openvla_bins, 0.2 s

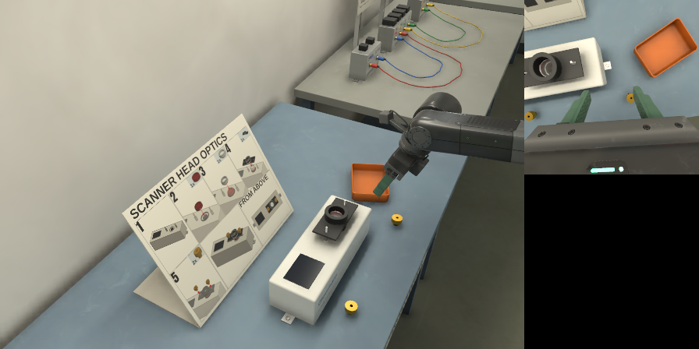R 293 18 1107, -27 61 74, 60 -50 63, 67. Base. Camera 1666, -3 -79 -62

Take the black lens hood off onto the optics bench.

95 138 114 138 106 132 156 128 128 128
